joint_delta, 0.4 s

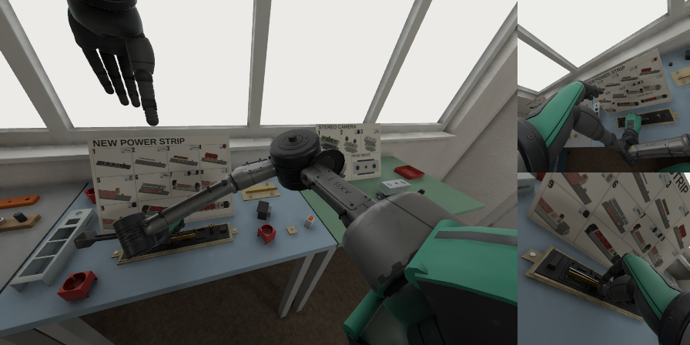R joints 100 20 -113 99 46 -84 114, 536 -44 39, 7 -7 -99, 91 -40 10, 0, tips 14 42 124, 16 54 126, 6 44 66, -10 42 59, -22 41 53. L joints 113 3 -60 82 61 -112 66, 492 -74 425, 0 0 -100, -100 0 0, 96, tips 15 12 123, 21 -106 124, 4 -106 125, -13 -107 122, -28 -104 102. Torso joints 220. Base. Camera 144 -53 509, 66 -51 -55, -57 -82 9

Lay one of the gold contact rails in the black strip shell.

R498509502507495507506500t500506498i501494498m500500500r500499500l500500500 B500500500
